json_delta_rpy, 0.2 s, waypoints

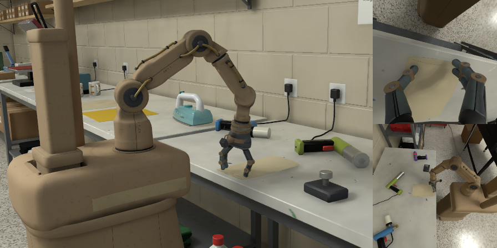R 362 -64 22, -5 16 -99, -32 93 17, 62, tips 0 -38 122, 10 37 123, -10 39 123. Camera -465 -1129 445, 51 83 -20, 85 -53 -4

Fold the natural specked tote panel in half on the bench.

{"arm": {"position": {"x": 2.7, "y": 0.5, "z": -2.0}, "rotation": {"roll": 0.8, "pitch": -0.6, "yaw": -3.5}, "grip": 0.53, "thumb": {"thumb_x": 0.0, "thumb_y": 4.1, "thumb_z": -0.1}, "index": {"index_x": 0.0, "index_y": -4.4, "index_z": 0.0}, "middle": {"middle_x": 0.0, "middle_y": -5.5, "middle_z": 0.0}}}
